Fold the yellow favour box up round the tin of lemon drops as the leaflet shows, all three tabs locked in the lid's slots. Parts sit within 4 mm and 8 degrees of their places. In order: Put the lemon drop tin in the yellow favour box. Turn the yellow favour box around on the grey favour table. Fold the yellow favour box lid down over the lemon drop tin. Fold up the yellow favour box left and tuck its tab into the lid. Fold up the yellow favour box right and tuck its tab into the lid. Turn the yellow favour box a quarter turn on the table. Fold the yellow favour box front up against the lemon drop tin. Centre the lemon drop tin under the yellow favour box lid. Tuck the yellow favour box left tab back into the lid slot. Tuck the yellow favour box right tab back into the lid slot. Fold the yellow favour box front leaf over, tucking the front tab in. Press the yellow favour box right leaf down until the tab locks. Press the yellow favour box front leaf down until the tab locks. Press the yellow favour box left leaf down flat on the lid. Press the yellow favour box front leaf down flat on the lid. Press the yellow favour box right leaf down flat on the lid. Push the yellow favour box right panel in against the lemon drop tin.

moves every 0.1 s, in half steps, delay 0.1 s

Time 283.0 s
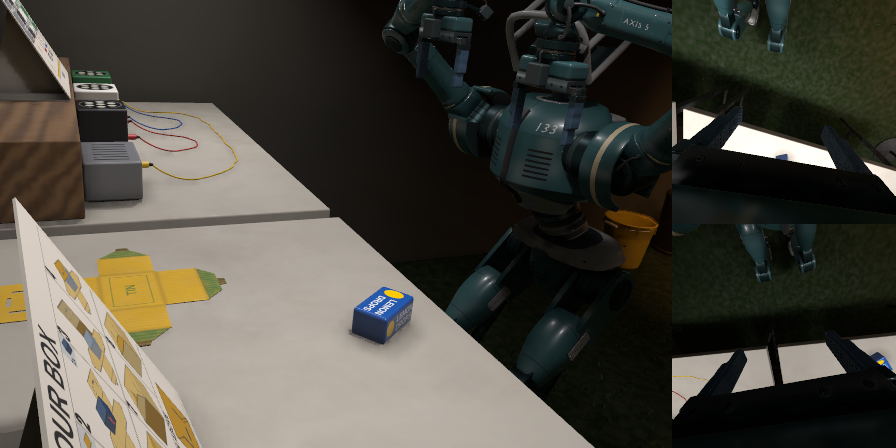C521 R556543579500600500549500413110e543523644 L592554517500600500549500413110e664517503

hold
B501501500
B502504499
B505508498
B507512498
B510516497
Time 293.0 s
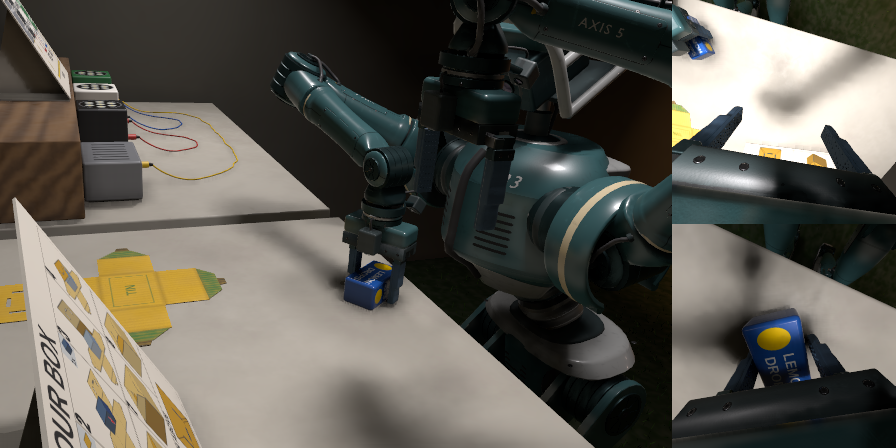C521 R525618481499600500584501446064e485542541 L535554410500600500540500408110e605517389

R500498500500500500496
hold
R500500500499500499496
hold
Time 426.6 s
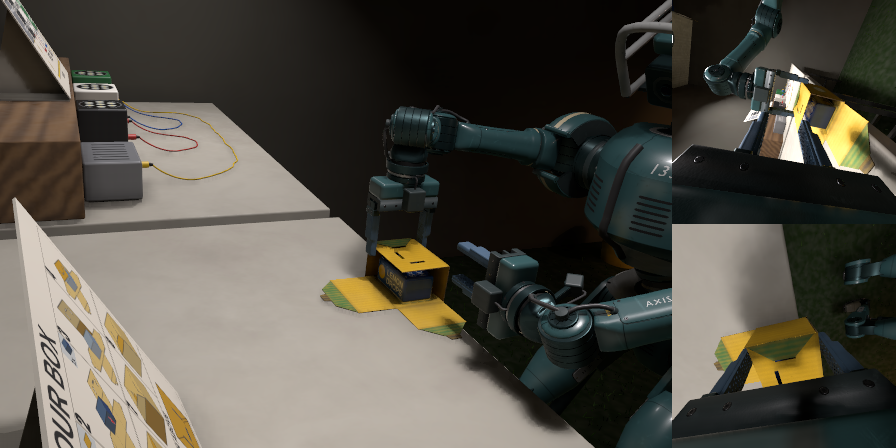C521 R534606499500600500592501540089e557567569 L553593462457501590500600499042e645561405

L496504504486492519500
L495506503482490524500
L493506502479488530503e514500494
L493506502472486534503
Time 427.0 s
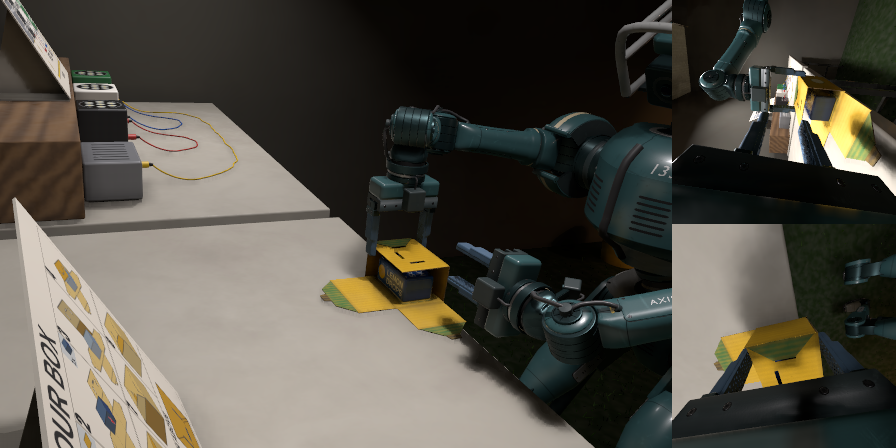C521 R534606499500600500592501540089e557567569 L552594463451503587485598488042e648562404

L495508503467486537497
L496508502461486541500e521500492
L497508500457486542500
L499508499453484544500e525498493
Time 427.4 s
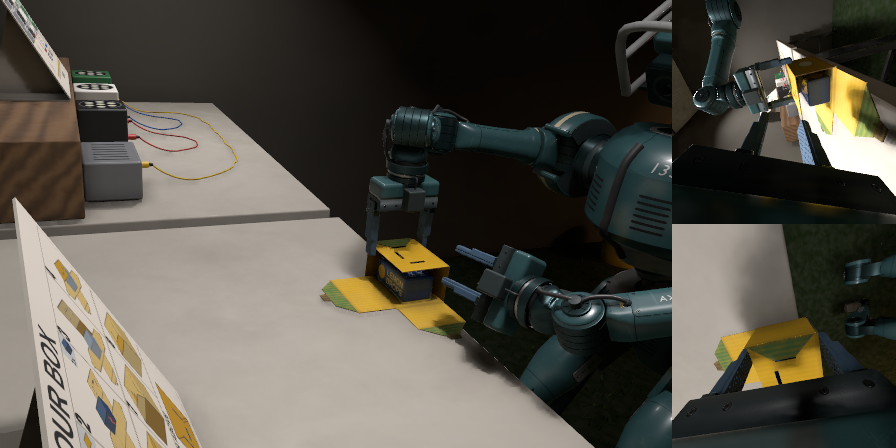C521 R534606499500600500592501540089e557567569 L551595463442508581464587466041e651562402

L501508499447486544500
L503506497442488545500e526500491
L504504496437490543503
L508506494436490542500e526500491
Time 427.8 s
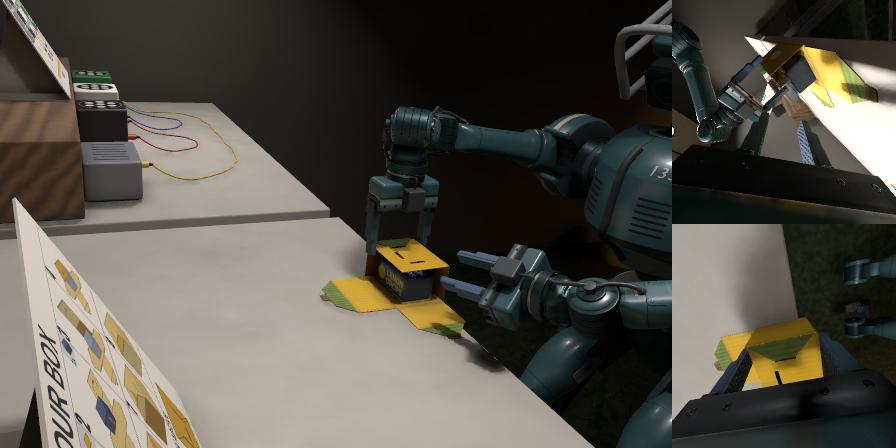C521 R534606500500600500592500540089e557567569 L552596463429517569445548431041e657562400

L512506492433492539497
L516504491431494538500
L518502489431496535497
L521502489434498529500e525500496
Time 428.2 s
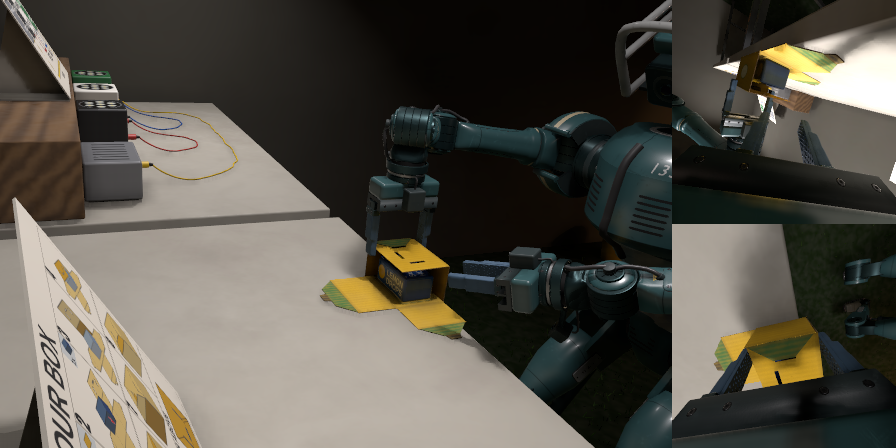C521 R534606500499600500592501540089e557567569 L554597461420525554443494418040e663563398

L521500489434498527500
L522502487435500522500e524502497
L522500487439500521500
L522498487443500516500e521502497
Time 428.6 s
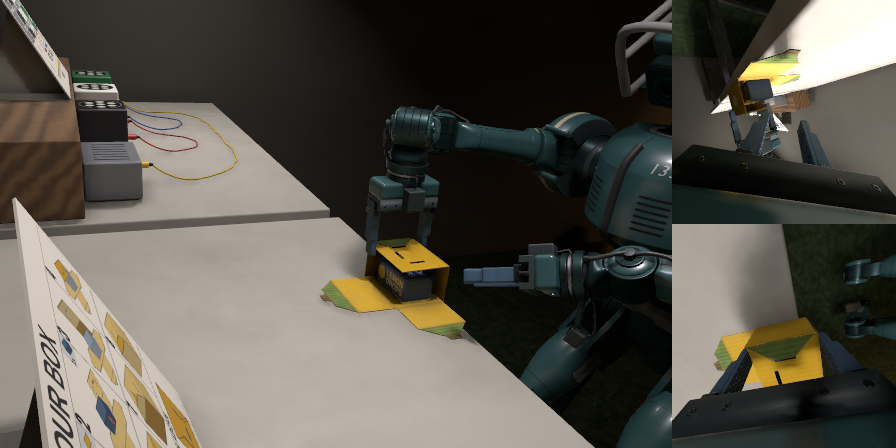C521 R534606500499600500592501540089e557568569 L559598459414532540449447432040e668564398

L521496489448502513500
L521498489457502510500e515502498
L516500491464502508500
L515500492471502506500e508506499
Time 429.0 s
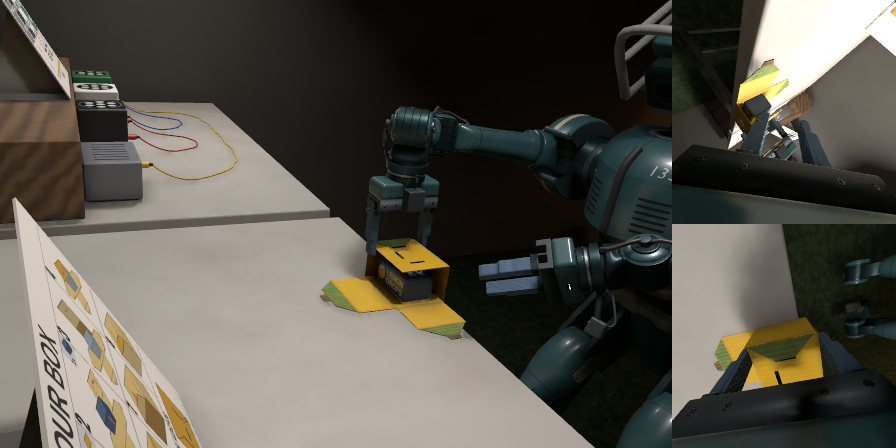C521 R534606500500600500592500540089e557568569 L563597457411536529454425453040e671563397

L509500492478500504500
L507500495486500504500
hold
hold
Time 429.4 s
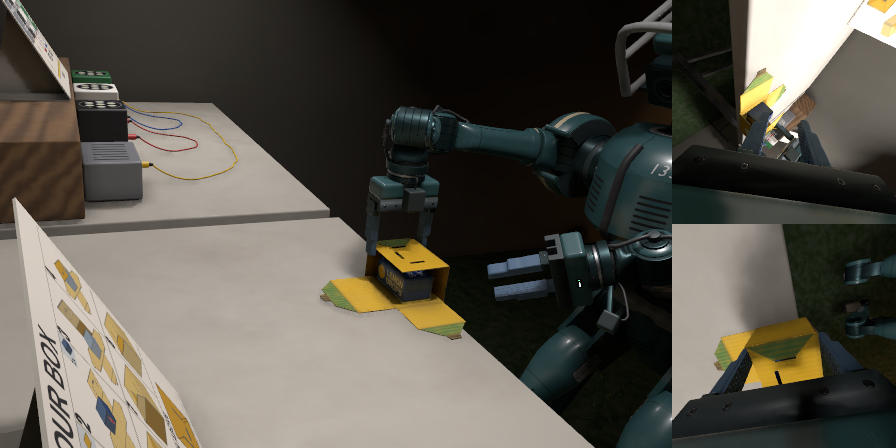C521 R534606499499600500592501540089e557567569 L565597456410537524457416467040e673564397

hold
L500502503497498500500
L503504505496496502500
L506508508492492506500
L508512512488486511500
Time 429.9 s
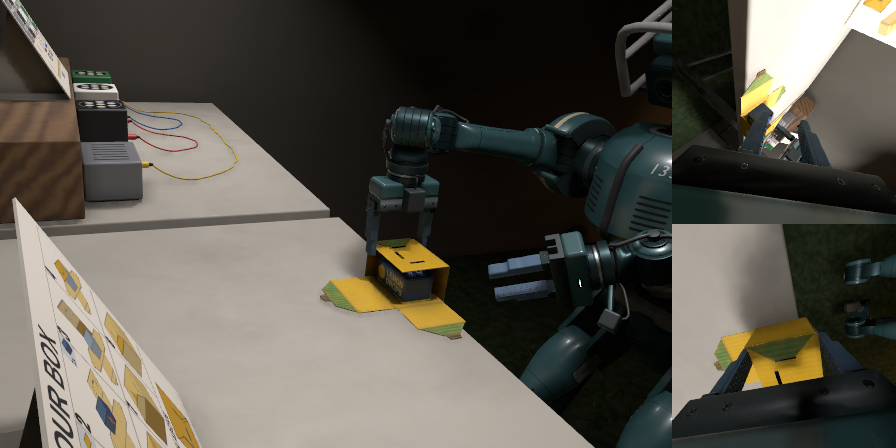C521 R534606499499600500592501540089e557567569 L565598456410537522458415468040e672565397

L507518517482480514500
L504522520481476518500
L501524520480476520500
L498524520480476520500
